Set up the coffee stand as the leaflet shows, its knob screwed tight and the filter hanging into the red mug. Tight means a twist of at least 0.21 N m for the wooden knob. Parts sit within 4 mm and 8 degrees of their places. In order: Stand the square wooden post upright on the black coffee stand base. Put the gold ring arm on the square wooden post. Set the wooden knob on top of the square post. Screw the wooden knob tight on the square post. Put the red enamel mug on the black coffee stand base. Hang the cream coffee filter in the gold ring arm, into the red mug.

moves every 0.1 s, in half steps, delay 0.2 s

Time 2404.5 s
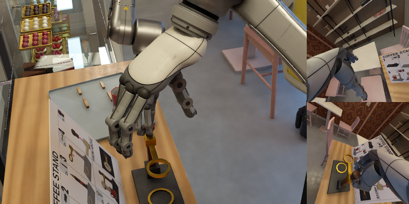C536 R483680471500600500473500404034t514525633i526574635m507575635r489543565e485583568 L491603374500600500583500556104t509510633i525388635m507387635r489387631e575600347

hold
hold
Rt501504500i500497500m500497500r500500501
Rt501506500i500495500m500495500
hold
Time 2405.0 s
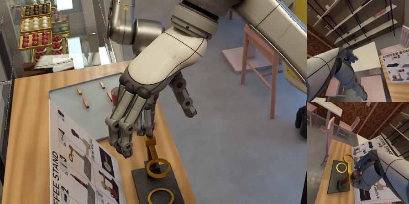C536 R483680471500600500473500404035t514525634i526576635m507576635r489543571e485583568 L491603375500600500583500556104t509510633i525388635m507387635r489387631e575600347

Rt501504500i500495500m500495500
Rt500503499i499499500m500499500
Rt501510497i499497499m500497498r500501498
Rt502519494i498493498m500493497r500500497
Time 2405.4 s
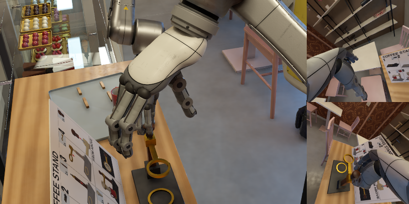C536 R483680471500600500473500404025t515530635i526570635m507571635r489543571e485583568 L491603375500600500583500556104t509510633i525388635m507387635r489387631e575600347

Rt502522493i499491497m500491496r500500497
Rt502522493i499489497m500490497r500500497
Rt502522493r500500497
Rt502522493r500500497
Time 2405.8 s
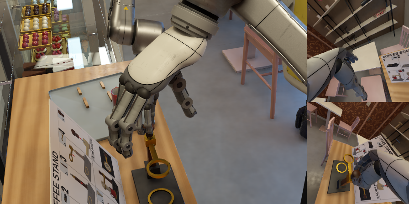C536 R483680471500600500473500404022t516532634i526570635m507570634r489543568e485583568 L491603375500600500583500556104t509510633i525388635m507387635r489387631e575600347

Rt501522493r500500497
Rt501520494i498491498r500501497
Rt501510498i499495499m500496499r500500499
Rt500500499i500500499m500499500r500500502
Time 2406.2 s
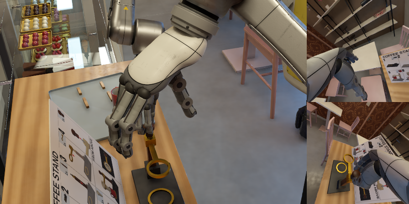C536 R483680471500600500473500404022t516532634i526569635m507570635r489544564e485583568 L491603375500600500583500556104t509510633i525388635m507387635r489387631e575600347

Rt500499500i500501500m500501500
Ri500501500
Ri500501500m500501500
Rt500500499i500501500m500502500
Rt499497500i500505500m500505500
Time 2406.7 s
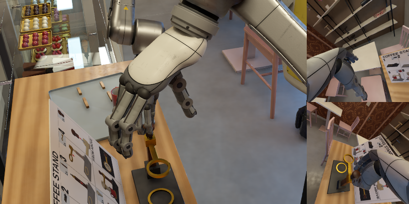C536 R483680471500600500473500404026t515529634i526571635m507572635r489544566e485583568 L491603374500600500583500556104t509510633i525388635m507387635r489387631e575600347

Rt499495500m500506500r500499503
Ri500504500m500504500r500499504
Rt500498500r500500504
hold
Rr500500502
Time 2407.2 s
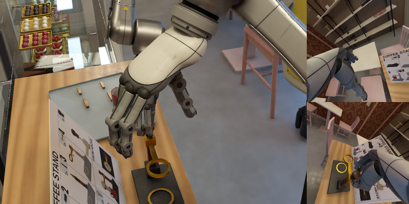C536 R483680471500600500473500404036t514525634i526576635m507577635r489543570e485583568 L491603374500600500583500556104t509510633i525388635m507387635r489387631e575600347

Rr500500501
hold
Rt500503500i500497500m500497500
Rt501504500i500496500m500495500
Ri500496500
Rt501503500i500496500m500495500
Rt500503500i500496500m500496500
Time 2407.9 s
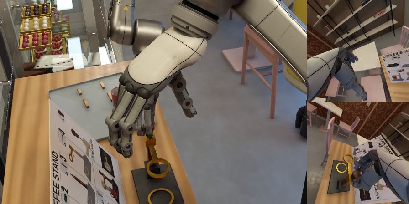C536 R483680471500600500473500404030t515528634i526573635m507573635r489543571e485583568 L491603374500600500583500556104t509510633i525388635m507387635r489387631e575600347

hold
Ri499499500
Rt501510498i499496499m500495498r500500498
Rt501518495i499493498m499492497r500500497
Rt502520494i499492497m499491496r500500497
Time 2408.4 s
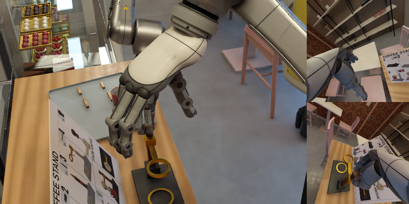C536 R483680471500600500473500404024t515529634i525569635m507570635r489543571e485583568 L491603374500600500583500556104t509510633i525388635m507387635r489387631e575600347

Rt502520494i499490497m499490496r500500497
Rt501515496i499492498m500492497r500500497
Rt500513497i499493499m500493498r500500497
Rt500513497r500501497
Rt500512497i499494498r500501497
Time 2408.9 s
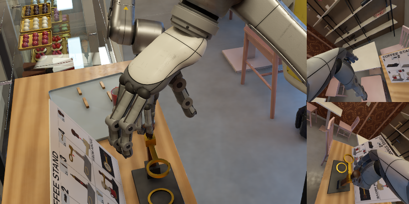C536 R483680471500600500473500404022t515531634i526569635m506569635r489543566e485583568 L491603375500600500583500556104t509510633i525388635m507387635r489387631e575600347

Rt500506499i499497499m500497499r500500499
Rt500501500i500501500m500500499r500499502
Rt500500499m500501500
Rt500500499i500501500m500501500
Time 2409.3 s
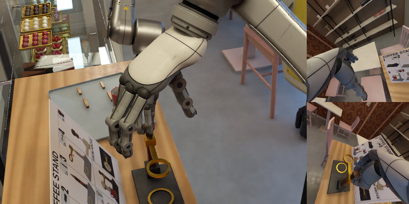C536 R483680471500600500473500404023t515530634i526569635m506569635r489544564e485583568 L491603374500600500583500556104t509510633i525388635m507387635r489387631e575600347

Rt500499500i500501500m500501500
Rt500499500i500501500m500501500
Rt499496500i500505500m500506500
Rt499496500i500506500r500500503
Rr500500504
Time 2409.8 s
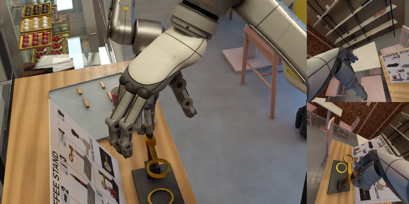C536 R483680471500600500473500404027t515528634i526571636m506571635r489543566e485583568 L491603374500600500583500556104t509510633i525388635m507387635r489387631e575600347

Rt500499500r500500504
Rr500500503
hold
hold
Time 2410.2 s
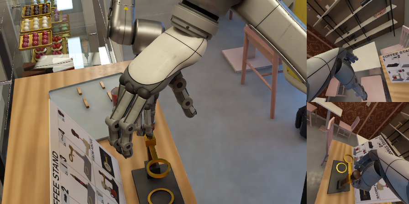C536 R483680471500600500473500404036t514525634i526576636m506577635r489543570e485583568 L491603374500600500583500556104t509510633i525388635m507387635r489387631e575600347

hold
Rt500503500i500496500m501497500
Rt501504500i500495500m501495500
Ri500494500m500495500
Rt500503501i500495500m500495500
Rt500503501
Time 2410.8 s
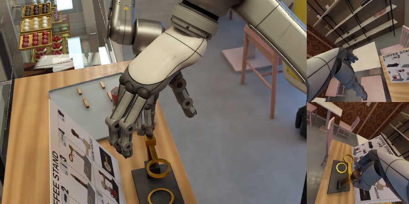C536 R483680471500600500473500404029t515528634i526573636m507573635r489543571e485583568 L491603374500600500583500556104t509510633i525388635m507387635r489387631e575600347

Rt501504500
Rt500505498i499497499m500498499
Rt501513496i499493498m499494497r500501497
Rt501516495i498491497m499492496r500500497
Rt501515496m500493497r500500497
Rt501516496m500493498r500500497
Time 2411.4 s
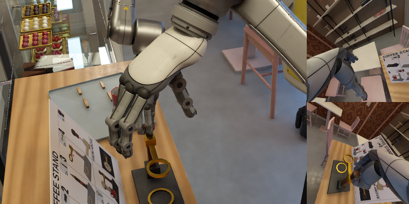C536 R483680471500600500473500404023t515530634i526569635m507569635r489544569e485583568 L491603374500600500583500556104t509510633i525388635m507387635r489387631e575600347

Rt500508498i500496499m500497499r500500499
Rt500500499i501500500m499500500r500500501
Rt500499500i500501500m500501500r500500502
Rm500501500
